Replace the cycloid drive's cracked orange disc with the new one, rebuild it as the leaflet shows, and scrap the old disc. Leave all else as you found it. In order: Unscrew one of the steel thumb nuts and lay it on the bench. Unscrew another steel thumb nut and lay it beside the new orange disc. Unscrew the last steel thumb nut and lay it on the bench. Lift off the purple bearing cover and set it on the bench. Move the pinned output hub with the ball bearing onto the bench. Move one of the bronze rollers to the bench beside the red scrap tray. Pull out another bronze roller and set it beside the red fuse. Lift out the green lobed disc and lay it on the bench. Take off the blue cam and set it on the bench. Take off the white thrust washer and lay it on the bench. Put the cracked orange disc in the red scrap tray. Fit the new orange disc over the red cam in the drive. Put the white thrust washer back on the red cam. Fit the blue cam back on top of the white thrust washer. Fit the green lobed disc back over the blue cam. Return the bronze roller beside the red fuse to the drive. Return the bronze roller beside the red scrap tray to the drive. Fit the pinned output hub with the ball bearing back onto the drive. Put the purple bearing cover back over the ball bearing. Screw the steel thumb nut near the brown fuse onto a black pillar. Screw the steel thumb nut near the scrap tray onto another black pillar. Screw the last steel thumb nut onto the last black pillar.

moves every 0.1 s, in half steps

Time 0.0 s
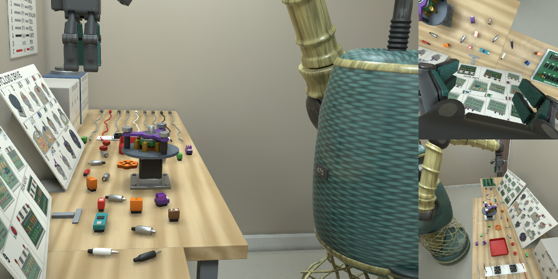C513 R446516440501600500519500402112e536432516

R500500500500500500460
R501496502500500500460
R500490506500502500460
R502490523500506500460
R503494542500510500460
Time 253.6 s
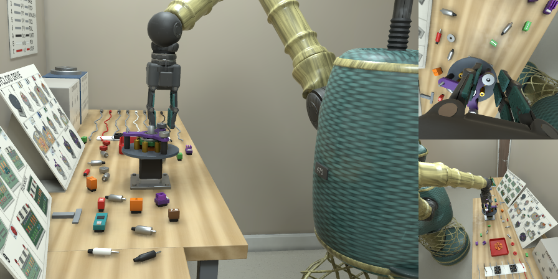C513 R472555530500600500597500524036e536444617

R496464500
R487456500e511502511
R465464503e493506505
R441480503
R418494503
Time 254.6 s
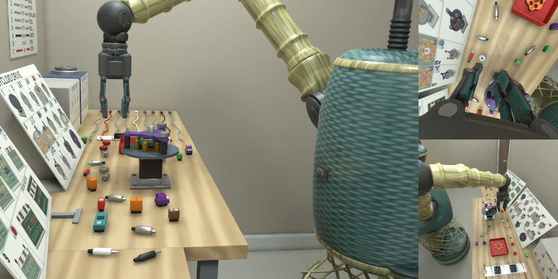C513 R441550532501600500597499524036e519451610

R464586501
R485594499
R496594500e461528493
R500588500
R500568500
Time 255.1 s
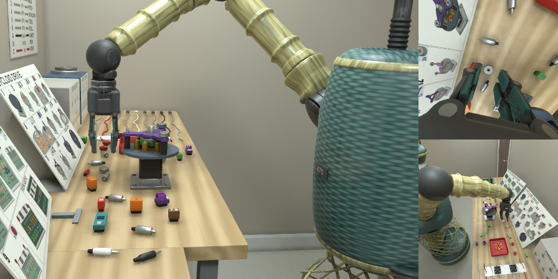C513 R434576532501600500597499524036e507458606

R502548499
R502526499
R502512499
R500504500
hold
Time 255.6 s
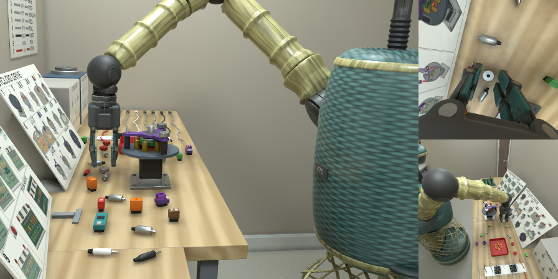C513 R434584532500600500597500524036e504460605

hold
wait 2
R501500497
R501502497
R502508499500498500500
R500512500
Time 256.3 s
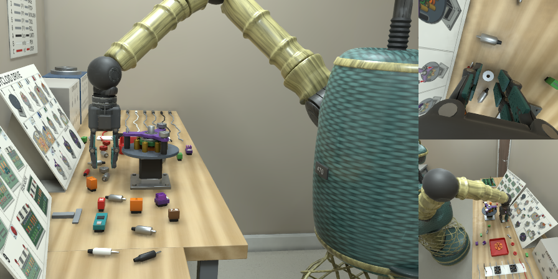C513 R434585532500600500597500525036e504460605

R500516500
R499516498
R502514499
R502512499
R500508500
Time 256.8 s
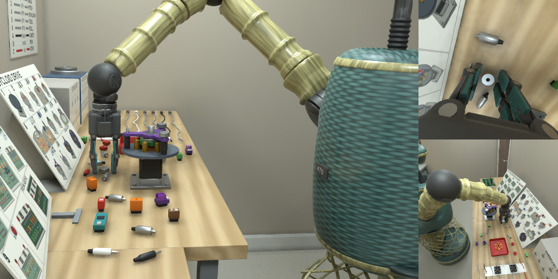C513 R434589532500600500597500525036e502462604

R499504498
hold
hold
hold
R500500500500500500484
hold
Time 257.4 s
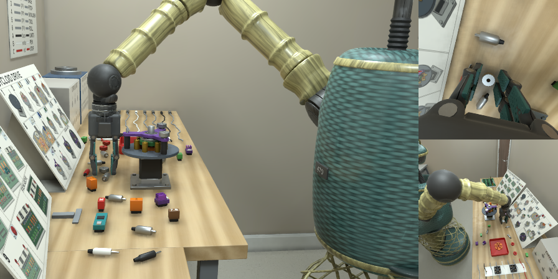C513 R434589532500600500597500525030e502462603

hold
hold
hold
R502498499500500500497
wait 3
R500496500
R500486500
R499466498e513494512
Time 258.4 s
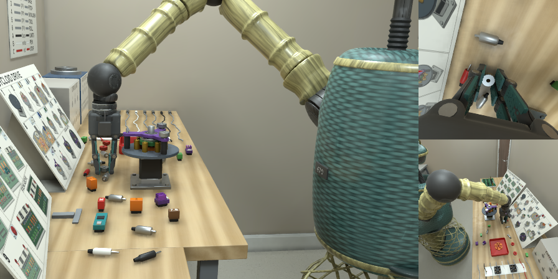C513 R434588532500600500597500525022e503461604

R501446497
R502424499
R502406499
R505396496500496500500e541472517
R511396489500488500500e537478518
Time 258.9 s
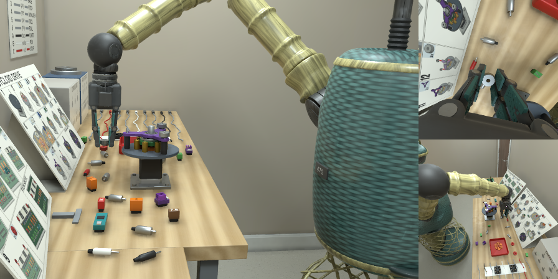C513 R435567532500600500597500526022e511455608

R523402476502470499500e533482513
R538412460502454499500e525486510
R552432446502438499500
R559456441502430499500
R554482445501434497500
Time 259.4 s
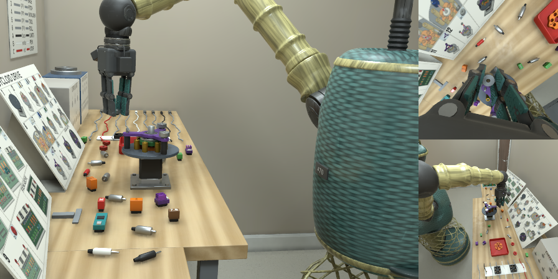C513 R444547522499600500579500561022e517452610

R544502453499444498500
R529520468499462498500
R515528484499480498500
R506526493500492500500
R503516497
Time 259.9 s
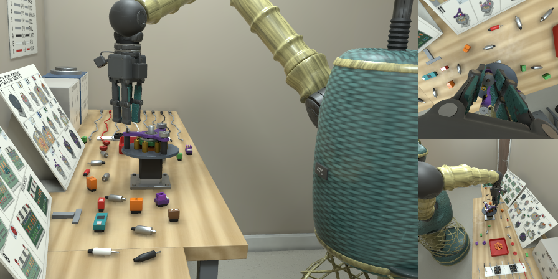C513 R452550514500600500551500586022e514454609

Re493508505
R500502500
hold
hold
hold
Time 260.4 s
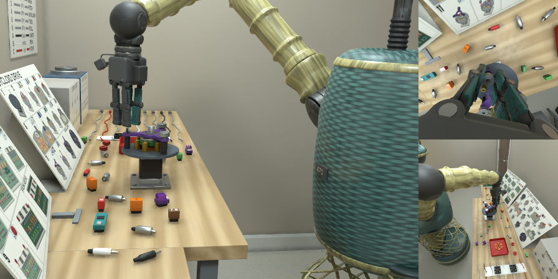C513 R452552514500600500551500586022e514455610

hold
hold
R501498497
hold
R501502497
R502506499
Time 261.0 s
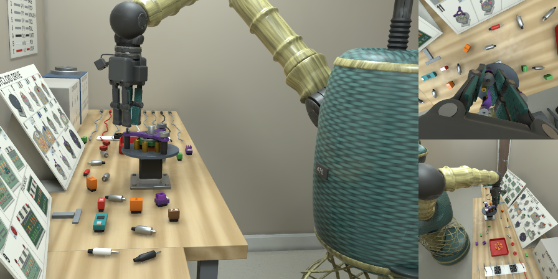C513 R452552513500600500551500586022e513455610

R500510500
R500510500
R500510500
R502508499
R502508499
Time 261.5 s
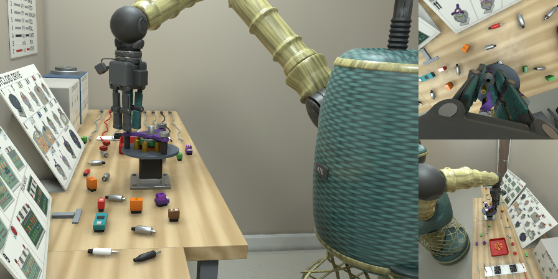C513 R453554513500600500551500586022e513455609

R499510498
hold
hold
R499502498
R499500498
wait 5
R499500498498548501500
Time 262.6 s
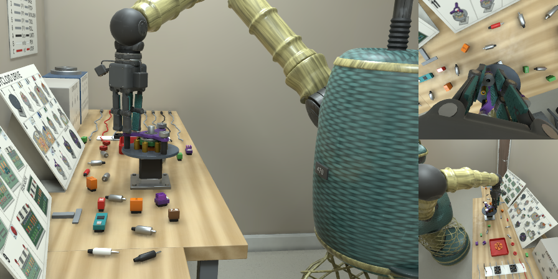C513 R453555513500600500555500584022e512455609

R499500498498596501500
R499500498498614501500
R499500498498618501500e538444441
R499500498498618501500
R499500498500608500500
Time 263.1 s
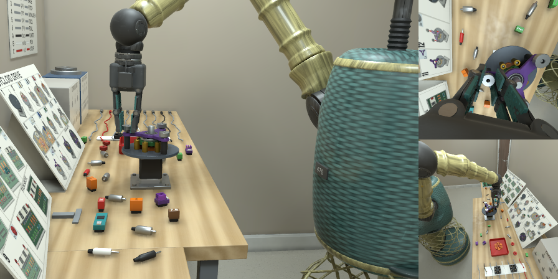C513 R453555513500600499600500493022e521441595

R499500498500568500500
hold
hold
hold
R499500498500500500505
